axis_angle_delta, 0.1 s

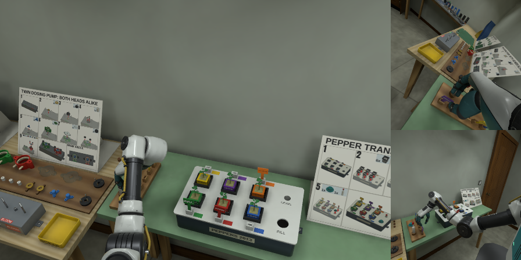R 581 -89 120, 2 4 -100, 29 96 5, 20, tips 15 29 124, 23 64 125, 6 64 125, -10 40 66, -22 39 60. Base. Camera -202 -389 997, 78 6 -63, 3 -100 -6

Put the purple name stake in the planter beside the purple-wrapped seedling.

position: 0.2 0.6 -2.2; rotation: 0.10 0.12 0.99 0.5; gripper: 2.0; thumb: 0.0 0.0 0.0; index: 0.0 -0.1 0.0; middle: 0.0 0.1 -0.1; ring: 0.0 0.0 0.0; little: 0.0 0.0 0.0
base: 0.0 0.0 0.0
